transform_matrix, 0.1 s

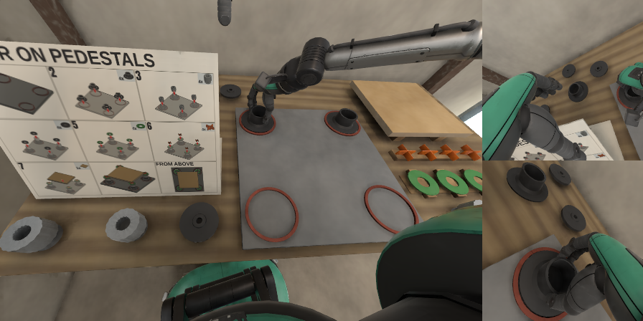R 573 -211 38, 0 0 -100, 97 26 0, 51, tips 15 13 124, 24 79 126, 6 80 125, -10 43 56, -22 42 51. L 492 -72 317, 0 0 -100, -100 0 0, 96, tips 15 12 123, 21 -106 124, 4 -106 125, -13 -107 122, -28 -104 102. Base. Head -16 41. Camera 197 -23 376, 52 -21 -83, -26 -96 7
right matrix: -0.262 0.965 -0.002 0.573 0.965 0.262 0.005 -0.211 0.005 0.000 -1.000 0.038; gripper: 0.051; thumb: 0.015 0.013 0.124; index: 0.024 0.079 0.126; middle: 0.006 0.080 0.125; ring: -0.010 0.043 0.056; little: -0.022 0.042 0.051
left matrix: 0.001 -1.000 -0.001 0.492 -1.000 -0.001 0.001 -0.072 -0.001 0.001 -1.000 0.317; gripper: 0.096; thumb: 0.015 0.012 0.123; index: 0.021 -0.106 0.124; middle: 0.004 -0.106 0.125; ring: -0.013 -0.107 0.122; little: -0.028 -0.104 0.102
base: 0.000 0.000 0.000
head: -0.275 0.715

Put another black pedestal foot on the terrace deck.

right matrix: -0.262 0.965 -0.002 0.573 0.965 0.262 0.005 -0.211 0.005 0.000 -1.000 0.036; gripper: 0.036; thumb: 0.018 0.048 0.116; index: 0.022 0.063 0.123; middle: 0.005 0.064 0.121; little: -0.021 0.041 0.051
left matrix: 0.001 -1.000 -0.001 0.492 -1.000 -0.001 0.001 -0.072 -0.001 0.001 -1.000 0.316
